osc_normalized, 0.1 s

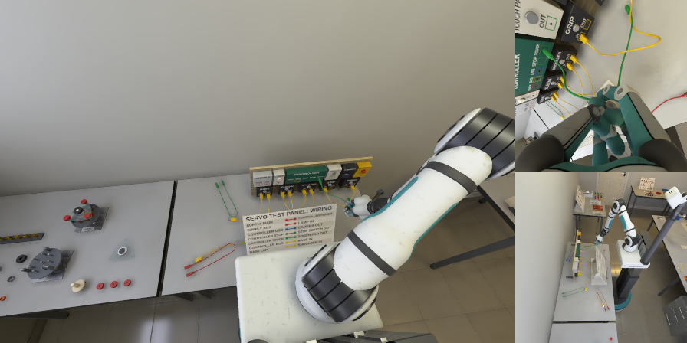R 380 -307 1014, 47 16 -87, -85 34 -40, 18, tips 0 32 86, 5 -5 142, -5 -10 125, -6 3 142, 18 6 102. Base. Camera 14 173 1875, 59 -9 -80, -14 -99 0

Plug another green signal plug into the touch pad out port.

[0.008, 0.006, 0.042, 0.000, 0.000, 0.000, 0.73, 0.000, 0.000, 0.000, 0.000, 0.000, 0.000, 0.000, 0.000, 0.000, 0.000, 0.000, 0.000, 0.000, 0.000, 0.000, 0.000, 0.000, 0.000]
